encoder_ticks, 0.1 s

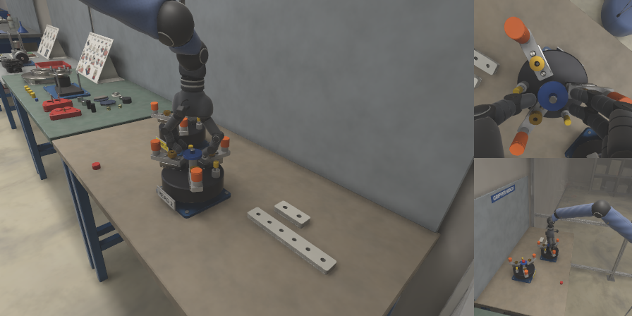R joints 129 22 120 79 50 44 78, 652 -872 151, -1 1 -100, 8 100 1, 57, tips 0 -41 166, 15 38 166, -15 39 168. Torso joints 573. Base. Camera -48 -1140 540, 86 17 -48, 22 -97 5
3515,2300,3413,2942,2617,2550,2933,57,0,-41,166,15,38,166,-15,39,168,573,0,0,2048

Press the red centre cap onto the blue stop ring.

3518,2299,3411,2942,2618,2552,2933,56,0,-40,165,15,38,166,-15,38,166,574,0,0,2048
